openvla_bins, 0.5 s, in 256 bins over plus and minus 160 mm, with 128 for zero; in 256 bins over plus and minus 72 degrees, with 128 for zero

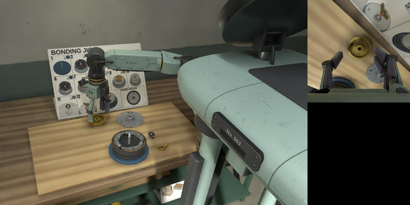R -233 46 1168, -7 85 52, 42 -44 79, 86. Base. Camera 726, 8 -85 -52

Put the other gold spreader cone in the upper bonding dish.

123 141 138 128 128 128 194 128 128 128
